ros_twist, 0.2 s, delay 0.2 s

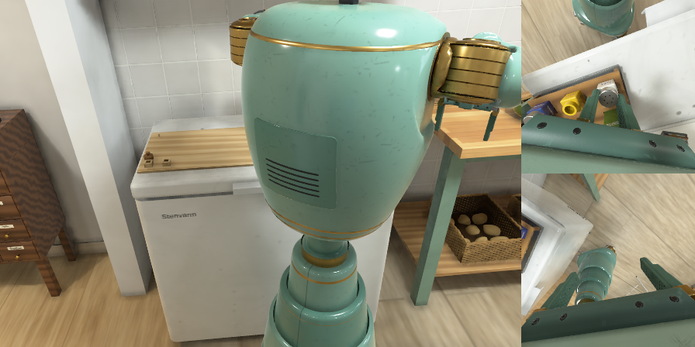R 354 -210 200, 0 0 -100, 0 -100 0, 110. L 374 152 82, 1 0 -100, -13 99 0, 31. Base. Camera -722 -341 673, 68 51 -52, 58 -81 -4

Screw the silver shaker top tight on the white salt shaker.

right_twist: {linear: {x: 0.000, y: 0.000, z: 0.000}, angular: {x: 0.00, y: 0.00, z: 0.00}}
right_gripper: {position: 0.110}
left_twist: {linear: {x: 0.000, y: 0.000, z: 0.000}, angular: {x: 0.00, y: 0.00, z: 0.00}}
left_gripper: {position: 0.046}
cmd_vel: {linear: {x: 0.000, y: 0.000}, angular: {z: 0.00}}
